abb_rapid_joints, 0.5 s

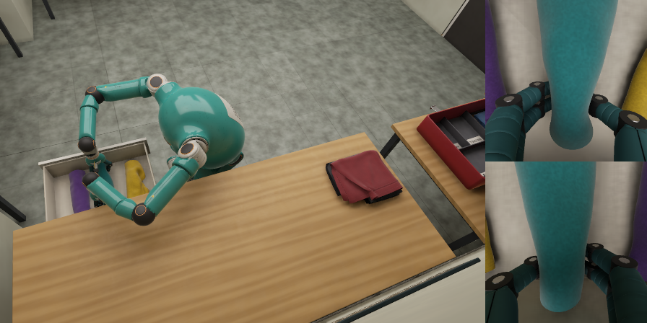R joints 110 46 -74 97 84 -87 81, 514 -49 685, -1 0 -100, 100 -10 -1, 24, tips 0 -26 146, 12 16 147, -12 15 147. L joints 104 60 -70 100 84 -87 58, 534 151 685, -2 0 -100, -99 10 2, 24, tips 0 25 146, 12 -15 147, -12 -16 147. Torso joints 277. Base. Camera 336 993 2130, -31 -46 -83, -89 44 8
T_ROB_R: MoveAbsJ [109.7,46.3,-73.9,97.4,84.0,-87.0,81.0], vmax, fine, tool0;
T_ROB_R: g_MoveTo 24.0;
T_ROB_R: Set_thumb [0.0,-25.7,145.8];
T_ROB_R: Set_index [11.5,15.6,146.8];
T_ROB_R: Set_middle [-11.5,15.2,146.6];
T_ROB_L: MoveAbsJ [103.8,59.8,-69.5,100.1,84.4,-87.2,58.1], vmax, fine, tool0;
T_ROB_L: g_MoveTo 23.9;
T_ROB_L: Set_thumb [0.0,25.4,145.7];
T_ROB_L: Set_index [11.5,-15.1,147.1];
T_ROB_L: Set_middle [-11.5,-16.0,147.1];
Set_torso [277.5];
Set_base [0.0,0.0,0.0];

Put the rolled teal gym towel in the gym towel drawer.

T_ROB_R: MoveAbsJ [109.9,46.2,-75.6,97.5,83.9,-85.5,81.5], vmax, fine, tool0;
T_ROB_R: g_MoveTo 20.9;
T_ROB_R: Set_thumb [0.0,-23.6,145.2];
T_ROB_R: Set_index [11.5,14.0,146.1];
T_ROB_R: Set_middle [-11.5,14.1,146.3];
T_ROB_L: MoveAbsJ [102.7,60.1,-69.5,100.7,83.9,-85.9,58.2], vmax, fine, tool0;
T_ROB_L: g_MoveTo 20.7;
T_ROB_L: Set_thumb [0.0,23.5,145.2];
T_ROB_L: Set_index [11.5,-13.0,146.0];
T_ROB_L: Set_middle [-11.5,-14.3,146.3];
Set_torso [276.6];
Set_base [-0.2,0.1,0.0];
